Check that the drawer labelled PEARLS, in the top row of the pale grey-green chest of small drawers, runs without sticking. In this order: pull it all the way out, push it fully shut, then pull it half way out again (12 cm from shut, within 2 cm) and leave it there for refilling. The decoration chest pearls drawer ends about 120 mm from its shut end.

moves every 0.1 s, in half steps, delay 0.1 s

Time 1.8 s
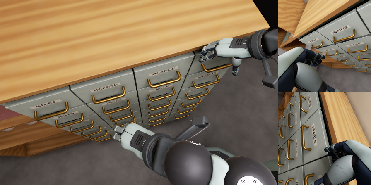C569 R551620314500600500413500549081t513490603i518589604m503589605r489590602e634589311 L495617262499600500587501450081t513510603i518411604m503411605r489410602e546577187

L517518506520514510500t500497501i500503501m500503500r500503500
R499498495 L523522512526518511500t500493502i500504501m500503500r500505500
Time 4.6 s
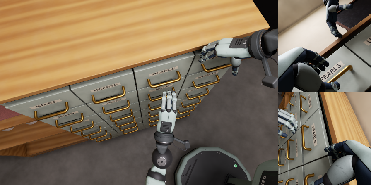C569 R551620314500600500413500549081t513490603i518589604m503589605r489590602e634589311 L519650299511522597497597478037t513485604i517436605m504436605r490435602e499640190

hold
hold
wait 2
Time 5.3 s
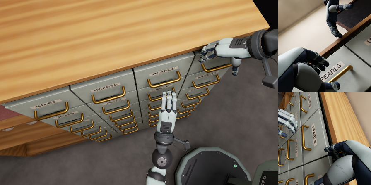C569 R551620314500600500413500549081t513490603i518589604m503589605r489590602e634589311 L519650299511523597497597478037t513485604i517436605m504436605r490435602e499640190

L501498503
L494498529
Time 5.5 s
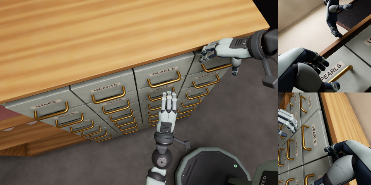C569 R551620313500600500413500549081t513490603i518589604m503589605r489590602e634589311 L519650300511523597497597478037t513485604i517436605m504436605r490435602e499640190

L488498556t500498500i500501500m500501500r500502500e512516542
L486498562t500495500i500505500m500505500r500505500
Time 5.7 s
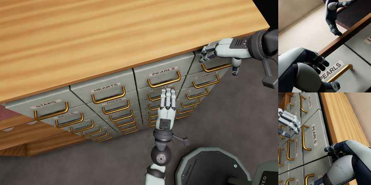C569 R551620313500600500413500549081t513490603i518589604m503589605r489590602e634589311 L518650305511522597497597478037t513485604i517436605m504436605r490435602e500641195

L486500550r500505500
L491498530t500496500i500504500m500505500r500505500
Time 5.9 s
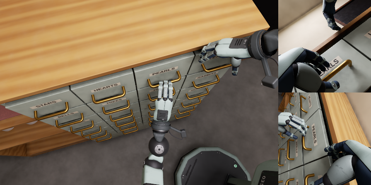C569 R551620314500600500413500549081t513490603i518589604m503589605r489590602e633590311 L516650311511523597497597478029t513482604i517440605m504439605r490439602e502642199

L497498512t500496500i500504500m500505500r500505500
L501498503i500504500m500505500r500505500
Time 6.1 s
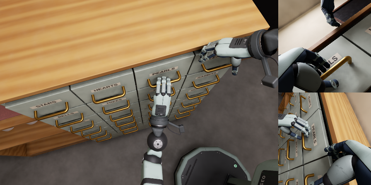C569 R551620314500600500413500549081t513490603i518589604m503589605r489590602e634590311 L516650313511523597497597478025t513480604i517442605m504442605r490442602e502643201

Lt500496500i500504500m500505500r500505500
Lt500496500i500504500m500505500r500505500
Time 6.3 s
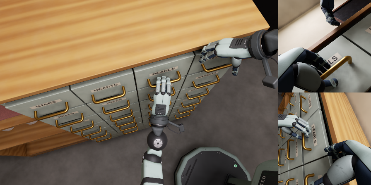C569 R551620313500600500413500549081t513490603i518589604m503589605r489590602e634590311 L516650314511523597497597478020t513478604i517444605m504445605r490445602e502643201

Lt500496500i500504500m500505500r500505500
Lt500496500i500505500m500505500r500505500
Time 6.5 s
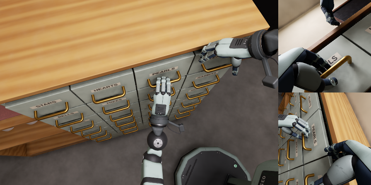C569 R551620314500600500413500549081t513490603i518589604m503589605r489590602e634590311 L516650314511523597497597478015t513475604i517447605m504448605r490448602e502643201

Lt500496500i500505500m500505500r500505500
Lt500496500i500505500m500505500r500505500
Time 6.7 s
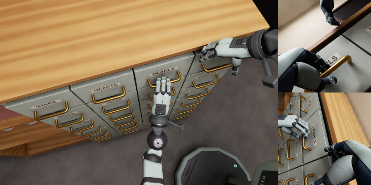C569 R551620314500600500413500549081t513490603i518589604m503589605r489590602e634590311 L516650314511523597497597478009t513472604i517451605m504452605r490452602e502643201

Lt500496500i500505500m500505500r500505500
L500498496t500495500i500505500m500505500r500505500
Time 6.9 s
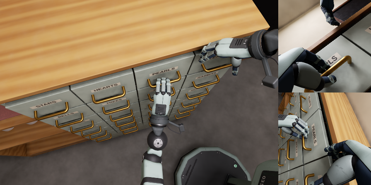C569 R551620314500600500413500549081t513490603i518589604m503589605r489590602e634590311 L516650314511523597497597478005t513471605i517452606m504454605r490454602e502643201

Lt499495500i500500499m500504500
Lt499498500i500501499m500501500
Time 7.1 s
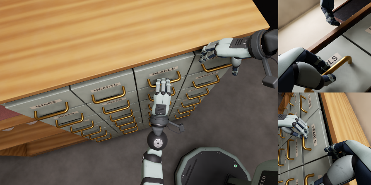C569 R551620314500600500413500549081t513490603i518589604m503589605r489590602e634590311 L516650313511523597497597478002t513469605i517452606m504457605r490457602e502643201

Lt501485494i499511496m500503498r500504500
Lt504472484i499521491m500507495
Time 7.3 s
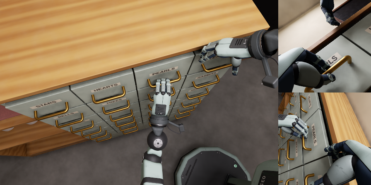C569 R551620314500600500413500549081t513490603i518589604m503589605r489590602e634590311 L516650314511523597497597477000t513466604i517453605m504459604r490459603e502643201

Lt506464475i499526486m501510493
L502494492t505467478m501508495
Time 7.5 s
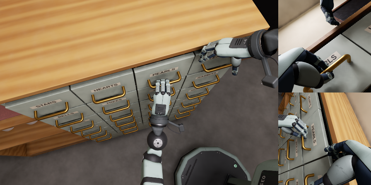C569 R551620314500600500413500549081t513490603i518589604m503589605r489590602e634590311 L516651314511523597497597477000t513461602i517456605m503462602r490461602e502643201

L505492480
L507490465i499522488r500501500
